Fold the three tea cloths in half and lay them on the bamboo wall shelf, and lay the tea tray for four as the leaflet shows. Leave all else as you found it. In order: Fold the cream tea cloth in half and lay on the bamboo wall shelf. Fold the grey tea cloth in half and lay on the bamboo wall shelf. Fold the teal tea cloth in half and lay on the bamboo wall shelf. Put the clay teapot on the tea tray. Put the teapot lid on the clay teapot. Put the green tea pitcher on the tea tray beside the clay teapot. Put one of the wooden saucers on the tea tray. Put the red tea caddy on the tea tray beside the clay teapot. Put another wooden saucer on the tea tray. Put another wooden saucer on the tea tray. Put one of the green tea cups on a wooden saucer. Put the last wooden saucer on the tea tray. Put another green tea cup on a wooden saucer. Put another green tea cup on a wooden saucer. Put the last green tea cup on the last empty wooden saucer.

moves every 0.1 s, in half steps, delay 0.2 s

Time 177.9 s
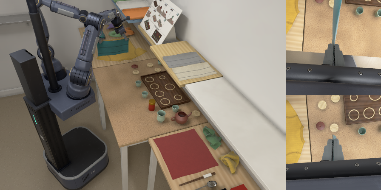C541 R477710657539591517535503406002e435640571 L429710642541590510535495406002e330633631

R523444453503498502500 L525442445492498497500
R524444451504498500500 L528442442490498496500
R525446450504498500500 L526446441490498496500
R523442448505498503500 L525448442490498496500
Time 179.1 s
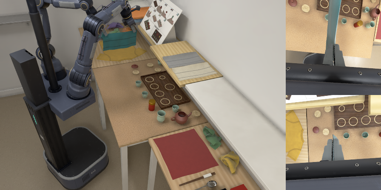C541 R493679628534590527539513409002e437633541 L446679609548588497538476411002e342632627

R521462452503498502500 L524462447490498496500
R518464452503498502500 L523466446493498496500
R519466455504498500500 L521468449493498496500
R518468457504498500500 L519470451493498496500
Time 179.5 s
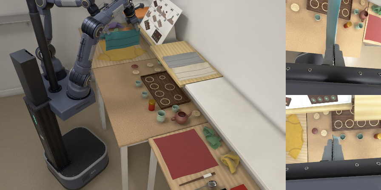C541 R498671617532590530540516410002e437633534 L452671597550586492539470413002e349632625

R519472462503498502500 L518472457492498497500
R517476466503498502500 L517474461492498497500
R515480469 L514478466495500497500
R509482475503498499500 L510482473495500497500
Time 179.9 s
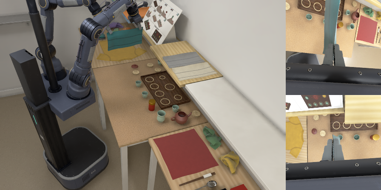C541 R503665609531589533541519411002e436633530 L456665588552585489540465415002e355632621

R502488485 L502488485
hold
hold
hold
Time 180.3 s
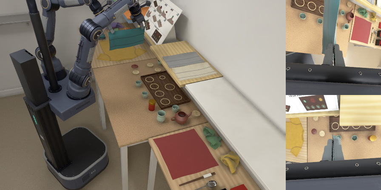C541 R505663604530589535542520412002e436633529 L459662583553584487539462416002e358633620

hold
hold
hold
R493496503 L493498503
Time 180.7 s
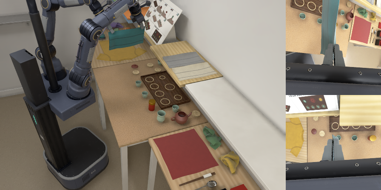C541 R505663604530589535542520412002e436633529 L459662583553584487539462416002e357632620

hold
hold
hold
hold
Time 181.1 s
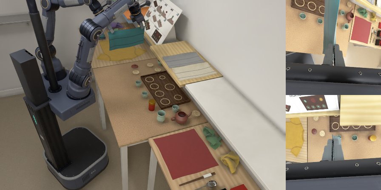C541 R504662605530589535542520412002e436633529 L458662584553584487539462416002e357632620

hold
B504497499
B511490497
L500500500 B521481495
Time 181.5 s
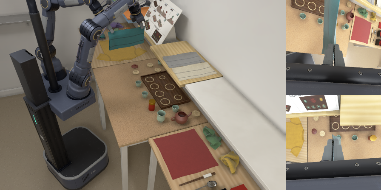C541 R505662605530589535542520412002e437633529 L458662583553584487539462416002e358632620

B530474493
B537468491
B543462489
B547458488
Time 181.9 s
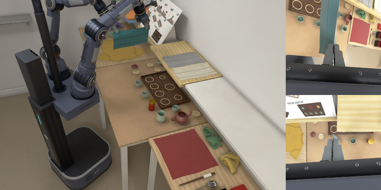C541 R518662604531589534541520411002e451633529 L471662583553584486538462415002e374632622

R499500497502500501500 B549455488
R498500499 B550454488
B550455488
B547459488
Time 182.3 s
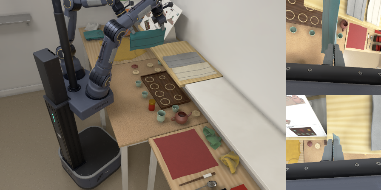C541 R546662601532589534538521410002e477633528 L499662582552584484535462414002e404632624

B543462489
B537467491
B531472492
B522480494
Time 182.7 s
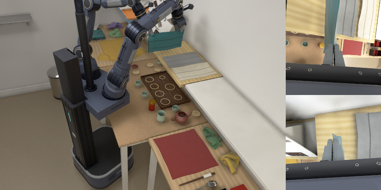C541 R573663597533589533534521409002e501633526 L525662579552584482532462413002e430632625

B514487496
hold
L493498500
hold
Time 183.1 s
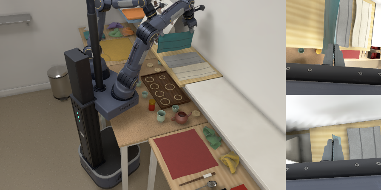C541 R585663594533589532533521408002e509633525 L537662578551584482531462413002e439632625

hold
hold
hold
hold
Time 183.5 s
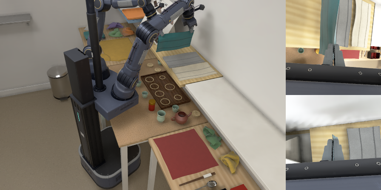C541 R585663594533589532533521408002e509633525 L537662578551584482531462413002e439632624

hold
hold
hold
hold
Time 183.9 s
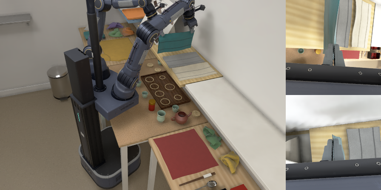C541 R585662594533589532533521408002e509633525 L536662578551584482531462413002e439632624

hold
hold
hold
hold
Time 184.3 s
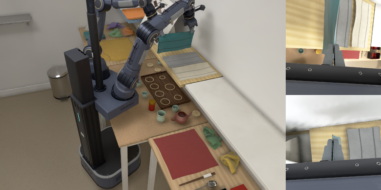C541 R585662594533589532533521408002e509633525 L536662578551584482531462413002e439632624

hold
hold
hold
hold
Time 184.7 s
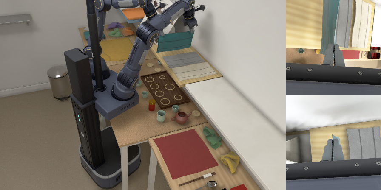C541 R585662594533589532533521408002e509633525 L536662578551584482531462413002e439632624

hold
hold
hold
hold
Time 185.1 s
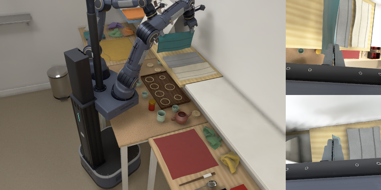C541 R585662594533589532533521408002e509633525 L536662578551584482531462413002e439632624

hold
hold
hold
hold
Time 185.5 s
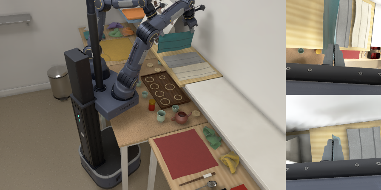C541 R585662594533589532533521408002e509633525 L536662578551584482531462413002e439632624

hold
R506502499 L506504499
R517506496 L517508499
R524512496 L526514500
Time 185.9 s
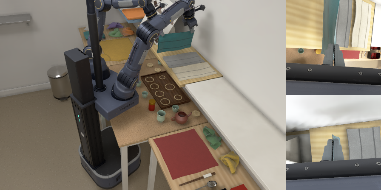C541 R585662594533589532533521408002e509633526 L537662578551584482531462413002e440633624

R525516497 L527516498
R522518500500502500500 L520516498
R516518501 L513518501
R506518502 L504518505
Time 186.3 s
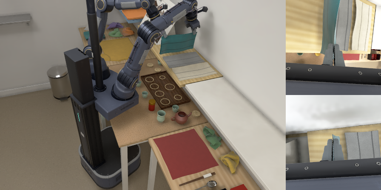C541 R590666594533589532533521408002e511634528 L542666577551584482531462413002e445634623

R500520504 L500520507
R495522508 L496522510
R492524512 L494522513
R491522518 L491522518502500501500
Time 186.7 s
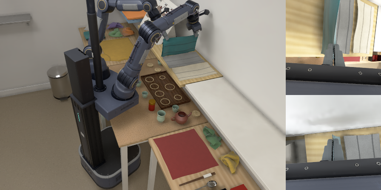C541 R592670594533589532532521408002e512634528 L544670578551584482531462413002e445634624

R489520524 L488522523
R486520529 L487522527502500501500
R485522531 L486522529502500501500
R486522526 L486522526503500499500
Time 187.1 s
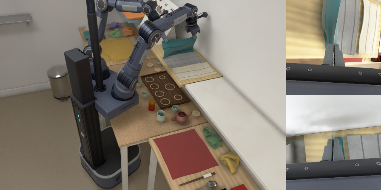C541 R591675598534589532532521408002e512634529 L543675582551584483531463412002e442634627

R488522523 L488522523503500499500
R489522521 L489522521503500502500
R489522521503500499500 L489522524503500502500
R490522520 L489522524
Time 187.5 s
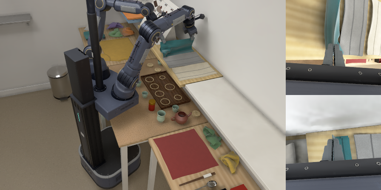C541 R589680604534589532532521408002e513634531 L541680588551585484531465412002e439633629

R489520521502500501500 L489522521503500499500
R490522522502500501500 L490522520504500500500
R490522522 L492522521
R490522522503500499500 L489522521503500502500
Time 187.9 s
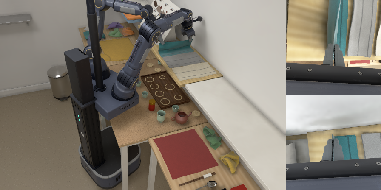C541 R587685608533588533532522408002e513634533 L539685592550585486531467411002e437633631

R489520521 L489520521
R489518521502500501500 L490520520503500502500
R490516520502500501500 L490518520
R490514520504500500500 L490516520504500500500
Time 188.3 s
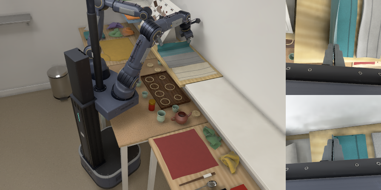C541 R585691614533588534532523408002e514634535 L537691597549586488532470410002e436633632

R488514519 L490514520
R488512519503500502500 L491514518504500500500
R490512520503500502500 L491512518
R495510516 L492510516502500501500
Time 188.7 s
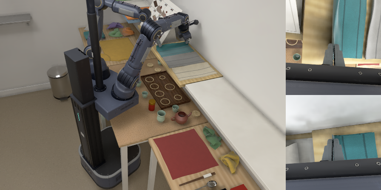C541 R584694618532588536532526409002e515634537 L536694602548587490532472409002e434633633

R494508510503500499500 L492506512502500501500
R494504506 L494504506
hold
R498500499
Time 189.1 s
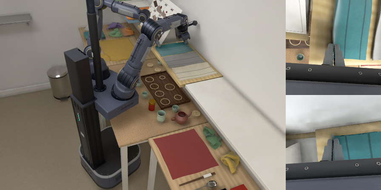C541 R583696620532587537532527409003e515635538 L535696604548587491532474409002e433633634

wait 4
L498498499
hold
hold
R497498501502500501515 L498500499500500500515
R497498501502500501508 L497498501500500500509
R498498503502500501500 L496498502
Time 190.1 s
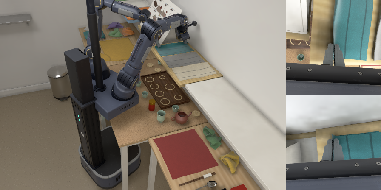C541 R583696621532587538532528409004e515635538 L535696604548588492532474409002e433633634

R497496505502500501505 L495496504501500498514
R495494504504500500497 L495496504
R495494504506500502510 L495492504500500500504
R494490501508500503500 L496488502502500501500
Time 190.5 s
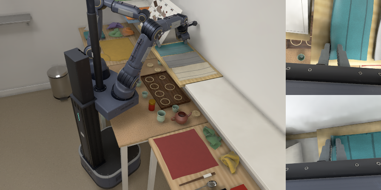C541 R583695621531587539532529410011e515635538 L535696605548587492532474409011e433633634

R493484503510498504514 L494484501503500502507
R492478502514498504500 L494478501506500502500
R492474502517500506504 L493474500508500503504
R492472502516500505500 L492474502510500504500
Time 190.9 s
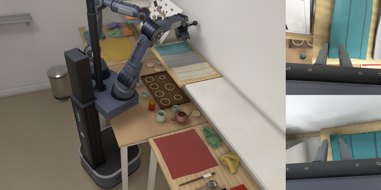C541 R582693622528584546531537413025e515634535 L534692606547588494532476408024e432633633

R493474500511500502505 L491474504511500502503
R493478493504504500500 L483478508509498501500
R491480485499506497506 L471482515507496500500
R487482475494508494500 L458482525507492500500
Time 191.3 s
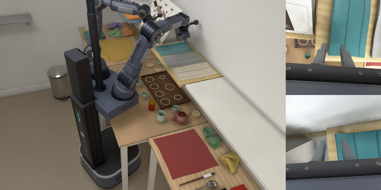C541 R581688622527581552529545415034e514634532 L532687606545589500533483407031e432632632

R486484465491508492505 L448482533506490499505
R487484456488510492500 L440484542507488497500
R488484452486510491505 L436486549507486497500
R489486450486510491500 L435488554507484497500
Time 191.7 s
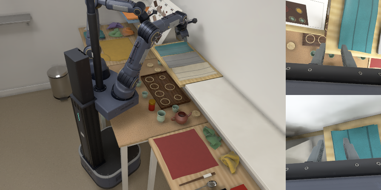C541 R579684615534582546526538411045e510633527 L523684613546588507539487409036e421631633

R491488451485512490506 L433488557507484497504
R492490457486512491500 L437490557507486497500
R493492462486510491507 L444494559507486497500
R495498466487508494500 L450498560506486499500
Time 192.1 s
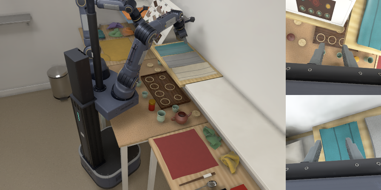C541 R577682605543584535521528406056e506633522 L509682625547587516549490413040e406632634

R498498470489508495507 L453500563506486499500
R500500474489508495500 L455498571506486499500
R499500476489508495507 L454498575506486499500
R499498476490508494500 L452498579507486500500
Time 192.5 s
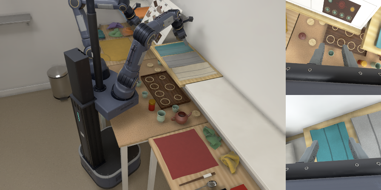C541 R577682599548584525516519403070e505633520 L500682639546585524557493418040e395634633

R499498476490510494507 L453498581507486500500
R501498477490510494500 L452498586507486497500
R501498477489508495507 L451500588507486497500
R500498478489508495500 L454500587506486499500
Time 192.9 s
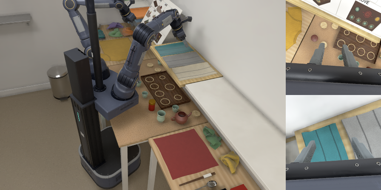C541 R578682594553584515510511401084e505633519 L490681656544583533565495424040e386637631

R498498480490508496507 L456498588506486499500
R499498483490506496500 L456496588506486499500
R501498484493506496507 L454496587506486499500
R501500487495504497500 L458498580506488499500
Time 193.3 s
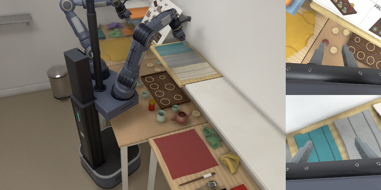C541 R578682590556583505505503400104e505633519 L479681677541582541573497431040e381638628

R500500488495504497500 L462500578506488499500
L468498569506490499500
L471498564506490499500
L475498558506492499500
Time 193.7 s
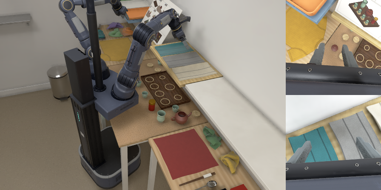C541 R578682588558582502503500400105e505633520 L472681691539580546577499437040e381638627

L478498545503492499500
L487498525
hold
hold
